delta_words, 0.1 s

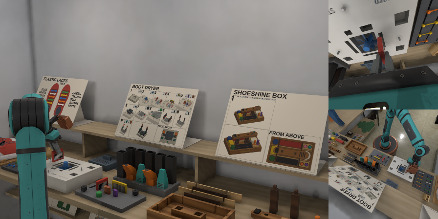R -532 549 1730, 24 91 35, -83 0 56, 11. Camera 1461, 0 19 98, 100 0 0

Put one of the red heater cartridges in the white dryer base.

R left 1 down 12 away 1 tipaway 0 close 11
